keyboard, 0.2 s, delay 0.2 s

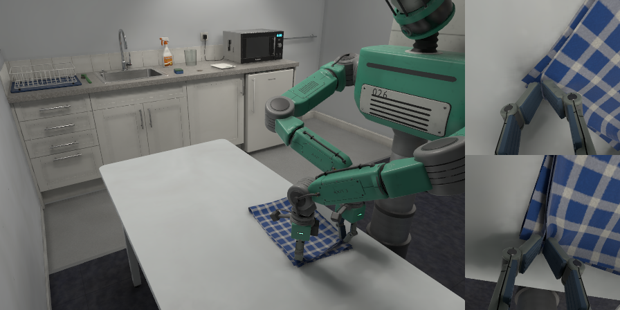R 354 687 834, 0 100 0, -50 0 87, 5. L 191 688 754, 0 100 0, 28 0 96, 3. Base. Camera 715, -1 43 91, 100 1 0

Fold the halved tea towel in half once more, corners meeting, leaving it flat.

R> d1 r1 s3 z2 L> a2 s2 x1
